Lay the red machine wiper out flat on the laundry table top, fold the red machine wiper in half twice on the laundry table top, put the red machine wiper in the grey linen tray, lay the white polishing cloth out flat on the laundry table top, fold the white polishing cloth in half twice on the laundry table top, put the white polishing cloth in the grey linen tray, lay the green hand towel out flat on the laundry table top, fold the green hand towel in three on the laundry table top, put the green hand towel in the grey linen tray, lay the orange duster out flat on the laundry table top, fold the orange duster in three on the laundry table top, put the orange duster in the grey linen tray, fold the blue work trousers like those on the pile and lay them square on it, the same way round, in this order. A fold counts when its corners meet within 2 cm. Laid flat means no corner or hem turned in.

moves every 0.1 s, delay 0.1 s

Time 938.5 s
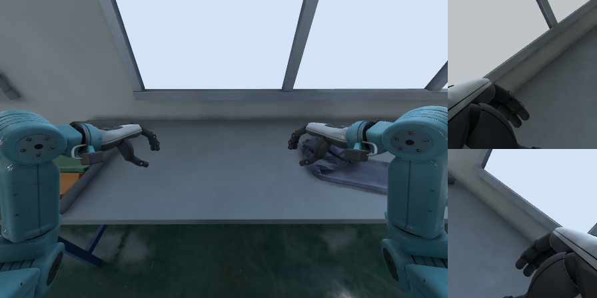C540 R553571330474595518476476594042t515519624i521575625m504575625e597591269 L446572330526595518477525406041t515481624i521425625m504425625e402592267 E500540

B501426500
B501425500
B500425500
B500425500
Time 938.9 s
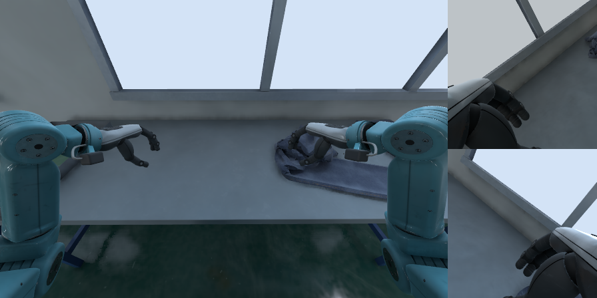C540 R553571330474595517476476594042t515519624i521575625m504575625e597591268 L446572330526595518477525406041t515481624i521425625m504425625e402592267 E500540

B500425500
B500425500
B500425500
B501426500
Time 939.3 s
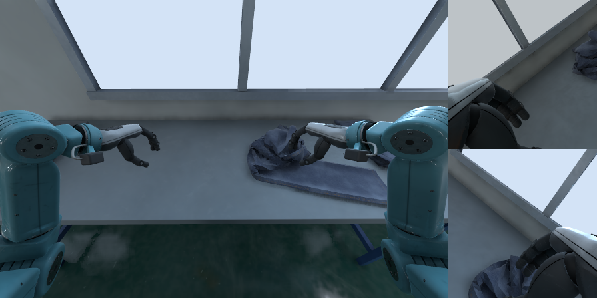C540 R553571330474595518476476594042t515519624i521575625m504575625e597591269 L446572330526595518477525406041t515481624i521425625m504425625e402592267 E500540

B501427499
B500427499
B500428500
B500430500
